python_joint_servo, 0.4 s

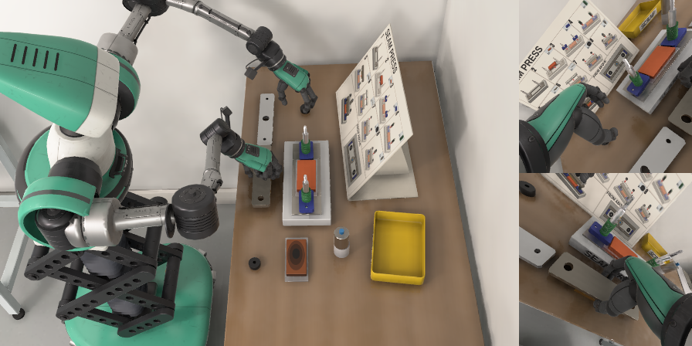R joints 101 0 -107 96 -128 80 -75, 457 135 828, 1 0 -100, 100 0 1, 47, tips 15 15 125, 24 77 125, 6 78 126, -10 40 66, -21 39 60. L joints -33 113 32 104 100 -37 6, 555 315 920, 0 0 -100, -93 38 0, 53, tips 15 -13 124, 23 -81 125, 6 -81 126, -10 -40 66, -21 -40 59. Torso joints 205. Base. Camera 627 -962 2227, -10 61 -78, 99 5 -9
right.servo_j([1.769, 0.007, -1.866, 1.678, -2.237, 1.396, -1.312])
right.gripper.move(0.047)
right.move_thumb(0.015, 0.015, 0.125)
right.move_index(0.024, 0.077, 0.125)
right.move_middle(0.006, 0.078, 0.126)
right.move_ring(-0.010, 0.040, 0.066)
right.move_little(-0.021, 0.039, 0.060)
left.servo_j([-0.567, 1.977, 0.560, 1.814, 1.748, -0.647, 0.113])
left.gripper.move(0.053)
left.move_thumb(0.015, -0.013, 0.124)
left.move_index(0.023, -0.081, 0.125)
left.move_middle(0.006, -0.081, 0.126)
left.move_ring(-0.010, -0.040, 0.066)
left.move_little(-0.021, -0.040, 0.059)
torso.move(0.205)
base.move(0.000, 0.000, 0.000)

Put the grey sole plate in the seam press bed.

right.servo_j([1.769, 0.007, -1.866, 1.682, -2.237, 1.396, -1.310])
right.gripper.move(0.029)
right.move_thumb(0.019, 0.057, 0.110)
right.move_index(0.022, 0.055, 0.120)
right.move_middle(0.005, 0.055, 0.117)
right.move_ring(-0.010, 0.040, 0.063)
right.move_little(-0.021, 0.039, 0.057)
left.servo_j([-0.566, 1.976, 0.560, 1.815, 1.747, -0.648, 0.114])
left.move_thumb(0.015, -0.012, 0.124)
left.move_index(0.023, -0.081, 0.126)
left.move_little(-0.022, -0.040, 0.058)
